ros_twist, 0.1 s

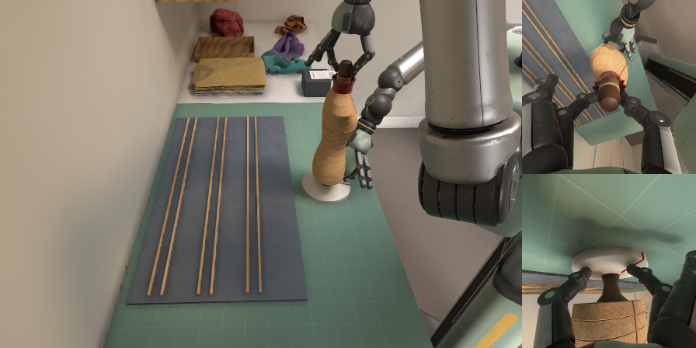R 393 -120 833, 13 61 -78, -98 21 0, 52, tips 0 -35 145, 23 103 129, 0 34 146, -23 101 131. L 405 -66 1199, 0 1 -100, -99 -12 0, 23, tips 0 22 145, 23 -79 144, 0 -19 146, -23 -87 141. Base. Camera 85 694 1575, 45 -59 -67, -80 -60 0

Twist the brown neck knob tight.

right_twist: {linear: {x: 0.000, y: 0.000, z: 0.000}, angular: {x: 0.00, y: 0.00, z: 0.00}}
right_gripper: {position: 0.052}
right_thumb: {thumb_x: 0.000, thumb_y: 0.000, thumb_z: 0.000}
right_index: {index_x: 0.000, index_y: 0.000, index_z: 0.000}
right_middle: {middle_x: 0.000, middle_y: 0.000, middle_z: 0.000}
right_ring: {ring_x: 0.000, ring_y: 0.000, ring_z: 0.000}
left_twist: {linear: {x: 0.000, y: 0.000, z: 0.000}, angular: {x: 0.00, y: 0.00, z: 0.00}}
left_gripper: {position: 0.009}
left_thumb: {thumb_x: 0.000, thumb_y: 0.096, thumb_z: 0.053}
left_index: {index_x: 0.000, index_y: 0.000, index_z: 0.000}
left_middle: {middle_x: 0.000, middle_y: -0.139, middle_z: 0.100}
left_ring: {ring_x: 0.000, ring_y: 0.000, ring_z: 0.000}
cmd_vel: {linear: {x: 0.000, y: 0.000}, angular: {z: 0.00}}
